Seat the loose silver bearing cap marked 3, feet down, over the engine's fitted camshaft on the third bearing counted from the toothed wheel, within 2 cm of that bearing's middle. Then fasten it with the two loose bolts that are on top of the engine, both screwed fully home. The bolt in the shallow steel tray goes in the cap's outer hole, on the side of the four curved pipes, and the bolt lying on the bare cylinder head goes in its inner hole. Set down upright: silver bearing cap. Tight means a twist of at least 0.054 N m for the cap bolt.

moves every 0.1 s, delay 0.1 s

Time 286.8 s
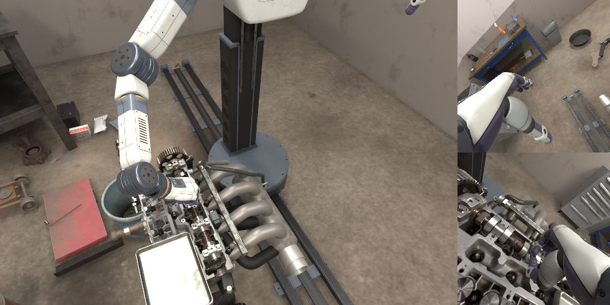C547 R469682368500600500596500528000t517536606i519556607m507543569r490540561l479540556e432603433 L594553376500600500457500590096t515512623i521394624m504394625r487393622l472396602e625554450

R497501500500556500500i501494498m500500497l500501498
R498501500500549499500t501505498i501494497m500500497r500501498l500501498
R498501500499540499500t501506497i501493497m500500497r499501498
R498501501499534500500t501507497i501493496r499501498l500501498
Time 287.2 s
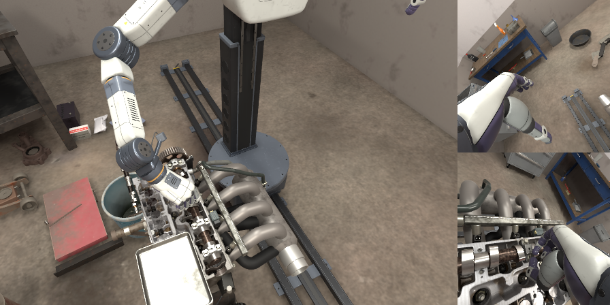C547 R468682368500600501590501457000t517535606i519555608m507544566r490541559l478541553e420597445 L594553376500600500457500590096t515512623i521394624m504394625r487393622l472396602e625554450

R498502501500531500500m500501498r500501498
R499502501500529500500
R500501501500527499500e495498508
R501501501500525499500
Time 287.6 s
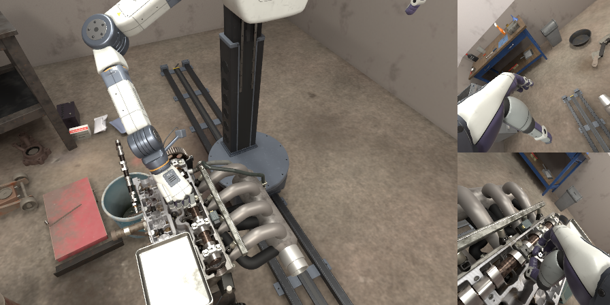C547 R468682368499600500564501423000t517536606i519555608m507545564r490542557l478542552e416592447 L594553376500600500457500590096t515512623i521394624m504394625r487393622l472396602e625554450

R501502501500526499500
R501502502500533500500m500500499r499501499l500500499
R501502502500541501500
R500501501500548501500
